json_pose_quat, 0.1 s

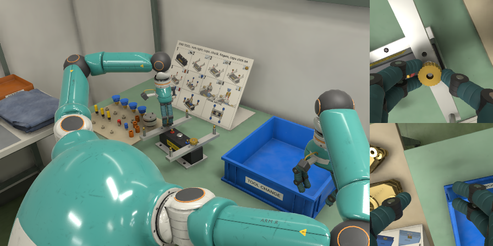R 368 -380 183, 0 0 -100, 15 99 0, 51, tips 0 -34 145, 12 34 147, -12 34 147. L 465 257 95, -1 -2 -100, 55 84 -2, 20, tips 0 19 145, 12 -19 146, -12 -18 146. Camera -286 -602 774, 60 61 -52, 69 -72 -4
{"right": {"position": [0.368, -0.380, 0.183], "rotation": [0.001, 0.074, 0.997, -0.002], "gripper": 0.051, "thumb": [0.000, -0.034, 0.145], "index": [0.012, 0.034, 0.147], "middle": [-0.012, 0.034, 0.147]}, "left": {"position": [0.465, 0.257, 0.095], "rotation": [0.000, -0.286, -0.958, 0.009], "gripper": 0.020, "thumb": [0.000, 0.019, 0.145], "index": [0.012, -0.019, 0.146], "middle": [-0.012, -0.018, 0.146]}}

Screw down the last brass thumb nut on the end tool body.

{"right": {"middle": [-0.012, 0.034, 0.146]}, "left": {"position": [0.466, 0.256, 0.095], "rotation": [0.002, -0.498, -0.867, 0.009], "gripper": 0.005, "thumb": [0.000, 0.005, 0.139], "index": [0.012, -0.007, 0.142], "middle": [-0.012, -0.007, 0.142]}}
